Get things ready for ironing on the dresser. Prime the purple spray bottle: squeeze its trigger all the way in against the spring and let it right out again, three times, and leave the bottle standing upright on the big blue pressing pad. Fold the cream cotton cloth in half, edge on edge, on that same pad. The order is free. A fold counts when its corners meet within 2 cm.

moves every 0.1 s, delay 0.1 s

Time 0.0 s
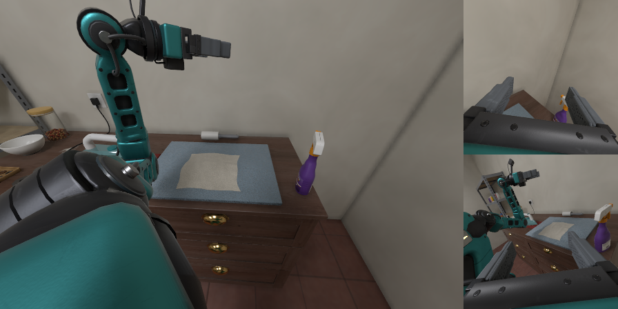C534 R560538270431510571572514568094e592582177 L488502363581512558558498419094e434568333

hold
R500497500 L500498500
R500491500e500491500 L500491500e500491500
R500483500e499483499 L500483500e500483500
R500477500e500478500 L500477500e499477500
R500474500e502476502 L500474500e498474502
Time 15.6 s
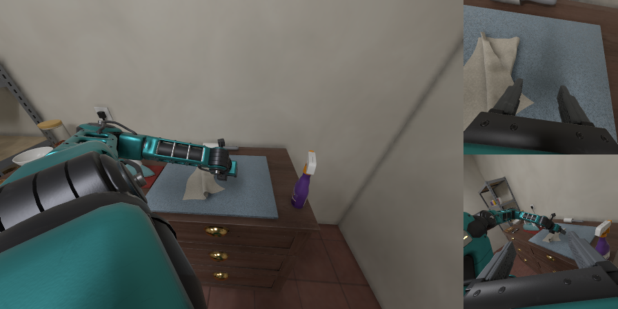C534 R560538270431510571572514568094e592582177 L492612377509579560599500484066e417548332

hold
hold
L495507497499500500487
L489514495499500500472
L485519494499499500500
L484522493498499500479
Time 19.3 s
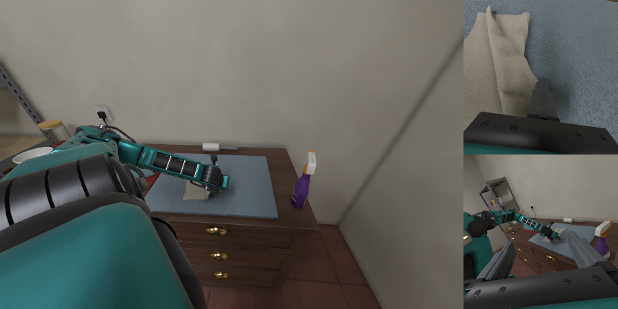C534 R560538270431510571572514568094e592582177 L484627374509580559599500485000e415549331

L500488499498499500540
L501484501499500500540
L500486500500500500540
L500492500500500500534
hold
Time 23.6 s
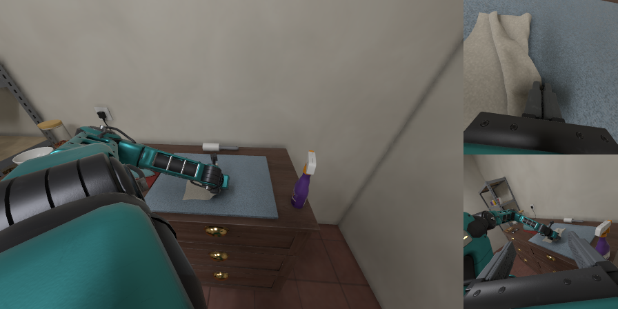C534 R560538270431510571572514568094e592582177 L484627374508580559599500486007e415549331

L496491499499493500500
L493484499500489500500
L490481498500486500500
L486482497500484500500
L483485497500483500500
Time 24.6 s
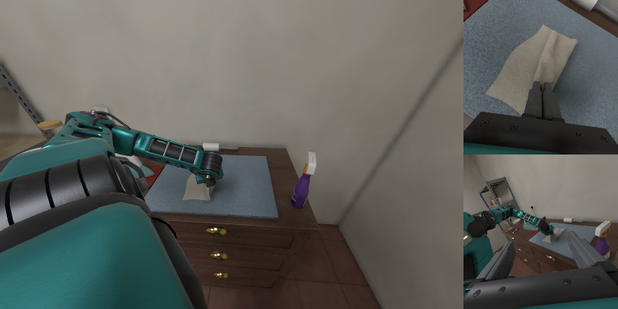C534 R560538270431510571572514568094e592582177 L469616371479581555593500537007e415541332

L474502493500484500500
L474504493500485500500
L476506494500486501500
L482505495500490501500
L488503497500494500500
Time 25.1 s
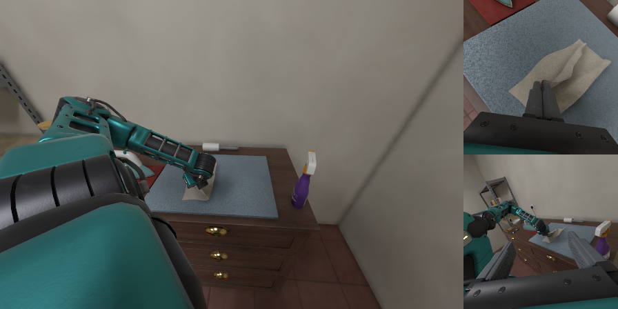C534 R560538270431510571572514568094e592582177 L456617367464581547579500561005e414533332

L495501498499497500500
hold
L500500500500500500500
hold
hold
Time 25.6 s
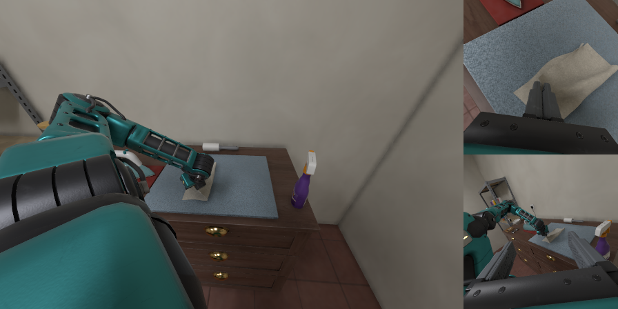C534 R560538270431510571572514568094e592582177 L454618367462581545577500564005e414532332

L496509498
L492518497
L492520497
L495516498500500500517
L498509499
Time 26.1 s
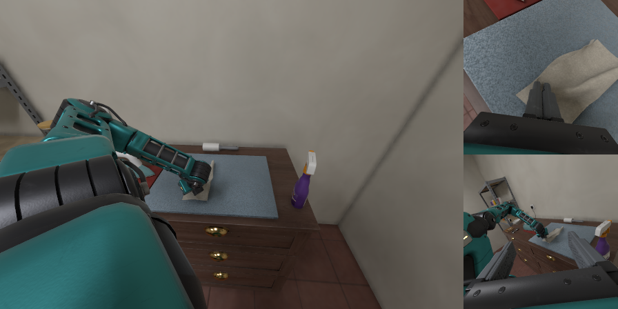C534 R560538270431510571572514568094e592582177 L451624366462581545577500564005e414535332

hold
hold
L499500499
L494499493500500500497
L489499486501501500493
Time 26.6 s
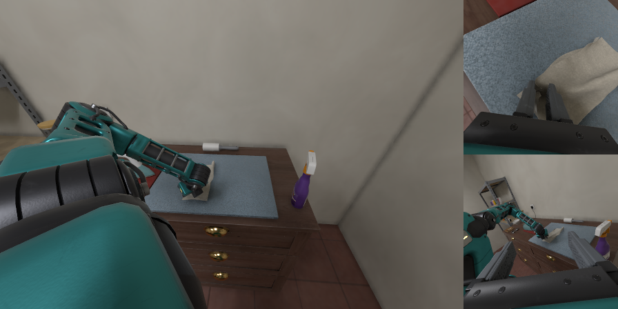C534 R560538270431510571572514568094e592582177 L450626365462581545577500564022e414536332

L487500484501504500500
L488502484500506500497
L488502485499507500500
L490500488500507500512
L494492493500505500500
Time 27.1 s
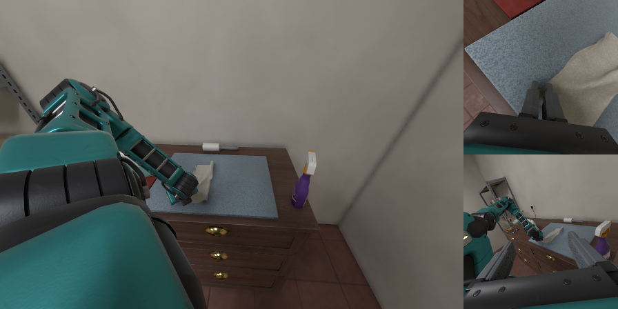C534 R560538270431510571572514568094e592582177 L443627357467581549582500557012e415526333

L498484498500504500539e503479498
L508479509500504500500e503479498
L516478519500505500532
L515483519499505501500
L511490514
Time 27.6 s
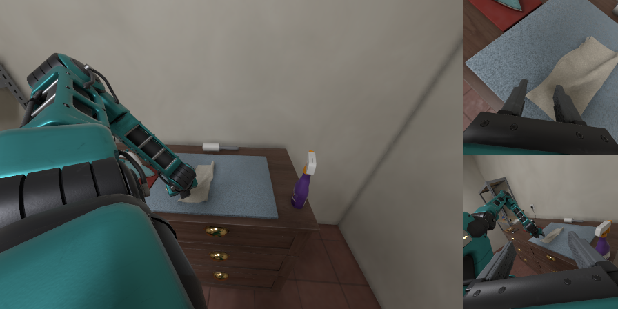C534 R560538270431510571572514568094e592582177 L446618359471580552587499550048e418515333

L506496507500502500500
hold
hold
hold
L500497512501503500500
L500495525501507500493
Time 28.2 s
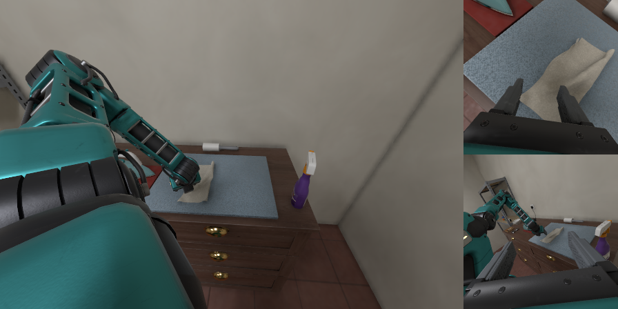C534 R560538270431510571572514568094e592582177 L449616363472580552588500547062e418514332

L500494538501512500500
L501494548502515500489
L501497553503517500500
L501502553504517501496e500509503
L501508550505516501500e499518505
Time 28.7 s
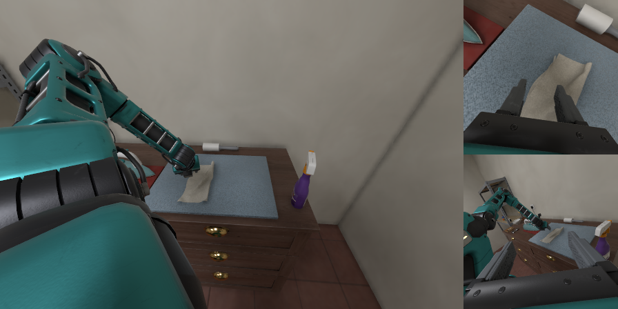C534 R560538270431510571572514568094e592582177 L449613385485579560597499525051e419511332

L501510545505515500500
L500508533503512500500
L500506521502507500500
L501503510502503500500
L500501503501501500503
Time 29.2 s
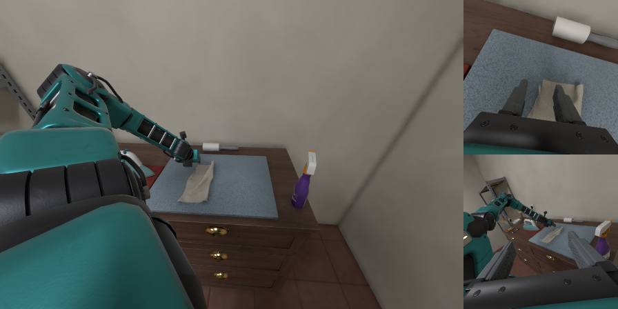C534 R560538270431510571572514568094e592582177 L449617405499574567600499502047e417520333

L500500500
hold
hold
L500500500500500500496
hold
hold
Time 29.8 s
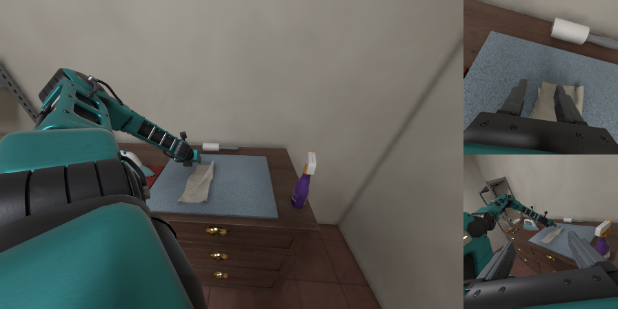C534 R560538270431510571572514568094e592582177 L449617407500574568600500500050e417521333

L502506504500500500484
L503512508501500500483
L501516506
L500515504
L500513502
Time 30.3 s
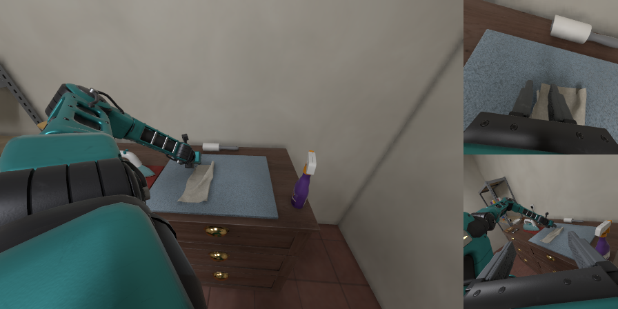C534 R560538270431510571572514568094e592582177 L450622409500573568600500500029e415529333

L501510501
L501506500
L501502500500500500503
L500500500
L500500500500500500469
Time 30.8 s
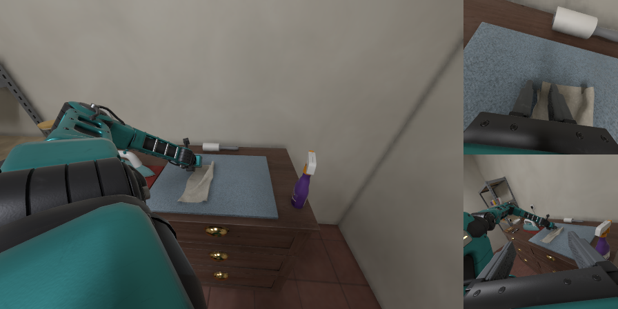C534 R560538270431510571572514568094e592582177 L450626410500573568600500500030e414536332

hold
hold
hold
hold
hold
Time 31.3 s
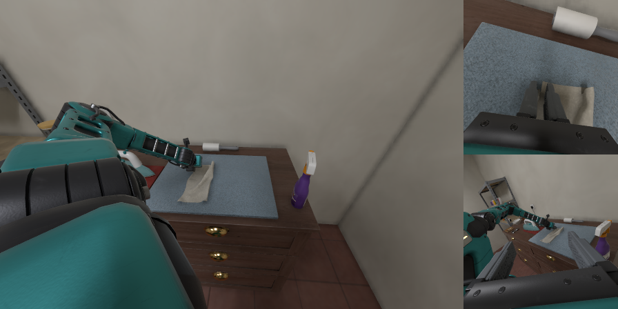C534 R560538270431510571572514568094e592582177 L450626410500573568600500500012e414536332

hold
hold
hold
hold
L502498504
L504497509501501501500
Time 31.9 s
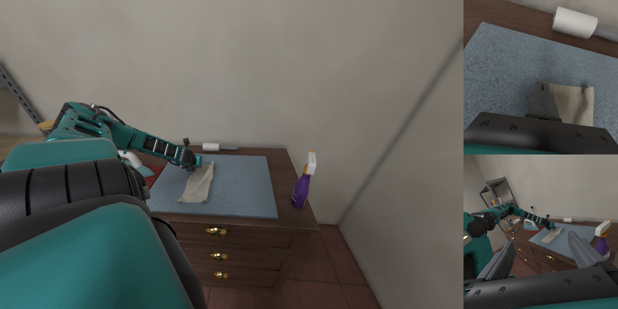C534 R560538270431510571572514568094e592582177 L450626410500573568600500500001e414536332

L505499510
L504502508501500500519
hold
L501500501
hold
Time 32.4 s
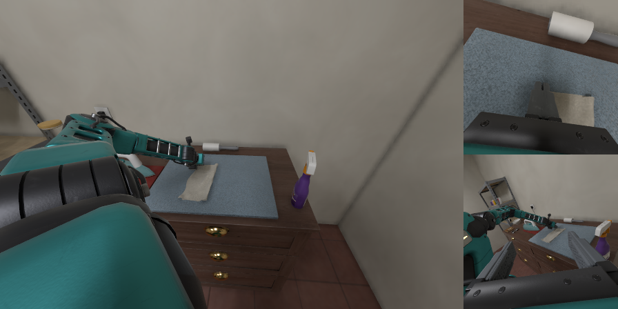C534 R560538270431510571572514568094e592582177 L452626414500572569600500500006e414542331

hold
hold
L500498500500500500510
L500488500
L500476499500500500518
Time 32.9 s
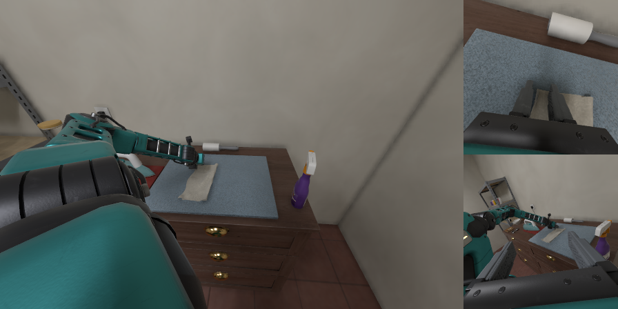C534 R560538270431510571572514568094e592582177 L453625414500572569600500500030e414542331

L501466490499500500500
L502461479497499500523
L502464467496498500500
L501469457496497500521
L500472453495496500500e508450484
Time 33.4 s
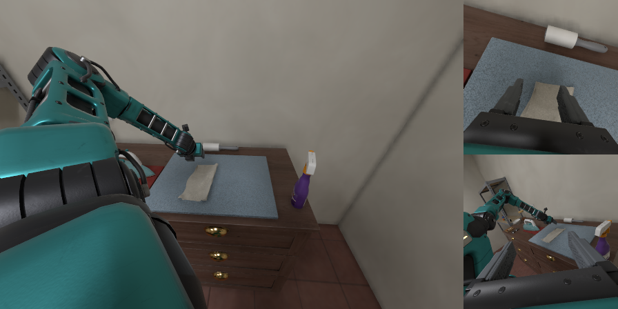C534 R560538270431510571572514568094e591582177 L453608405499574567600500501062e419513333

L500473453495496500518e509453481
L501474455495497500500e508459479
L502476460495497500508e507465479
L501483470496498500500e506474483
L501490480498499500500e504484488
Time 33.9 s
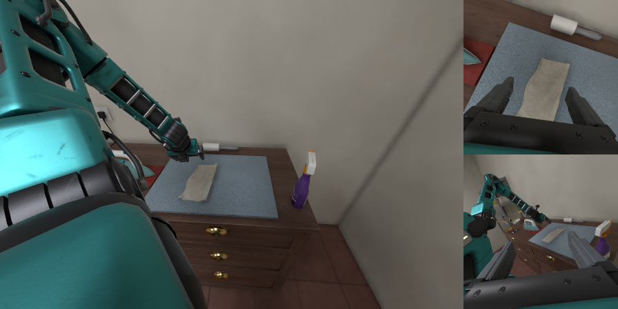C534 R560538270431510571572514568094e592582177 L454593381496580560600500507093e423489322

L500495491499499500500e502492494
hold
L500500500
hold
L501502499500500500486
L501510496500497500500
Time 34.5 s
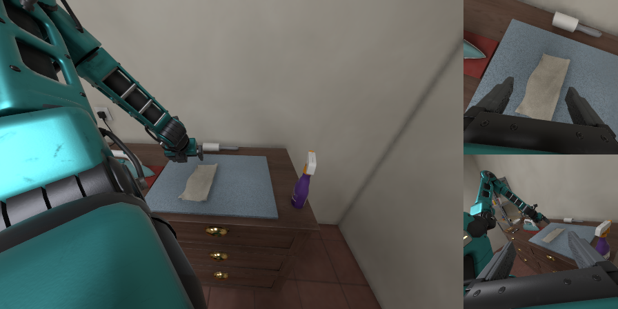C534 R560538270431510571572514568094e592582177 L454590375495581559600500509093e424485319

L500521491500493500460
L500532486500489500462e491535521
L500539483500486500460e492546525
L500543481500485500460
L500542481500486500460
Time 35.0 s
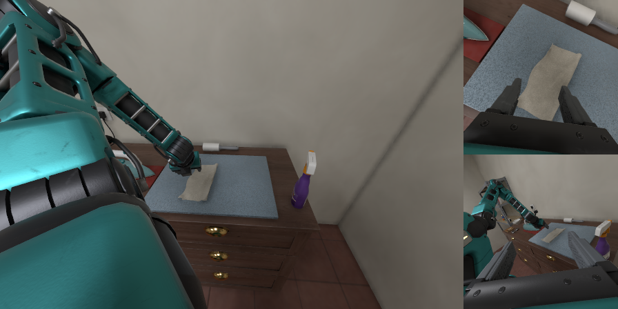C534 R560538270431510571572514568094e592582177 L454604369485581557597500524063e420500328

L500535484500489500460
L500528488500492500464
L501522494
L501519497500498500481
L501515498
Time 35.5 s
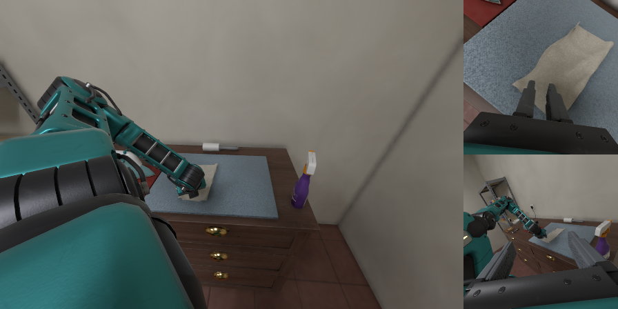C534 R560538270431510571572514568094e592582177 L454622362475581554591500541018e415526332

L502512498
L504507499
L508502500500500500504
L509496500
L507491500500501500519
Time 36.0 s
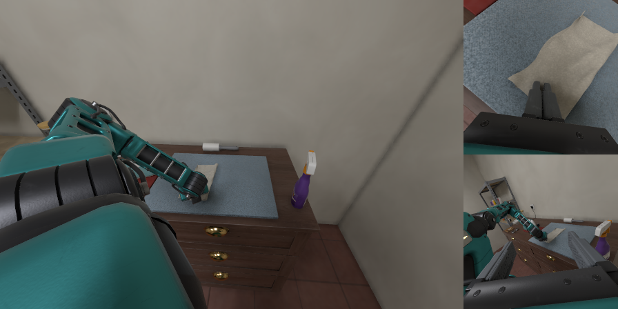C534 R560538270431510571572514568094e592582177 L456627361475581553591500542006e414535332

L503480501
L499469504500502500538
L497459510500505499500
L495453514500508499540
L494453515500509500538
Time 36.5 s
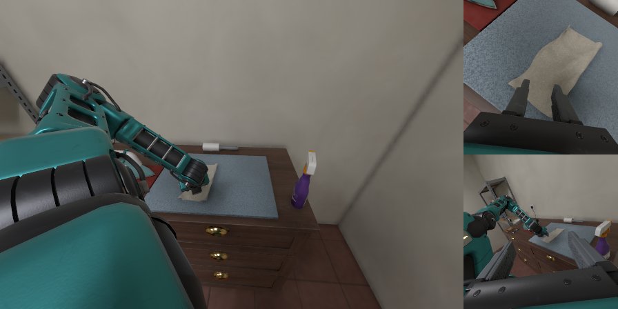C534 R560538270431510571572514568094e592582177 L458616363477581554592500540041e416519332

L494457515499508500539
L495468511499506500500e508459480
L497480507500504500500e506475487
L499491504
hold
